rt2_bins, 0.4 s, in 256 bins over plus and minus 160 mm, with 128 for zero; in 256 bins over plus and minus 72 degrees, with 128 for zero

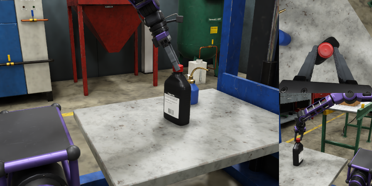R 744 149 222, 37 -27 -89, -59 -81 0, 38. Camera 223 -686 432, 38 87 -31, 92 -40 -1

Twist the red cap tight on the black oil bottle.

0 127 128 128 129 129 125 164
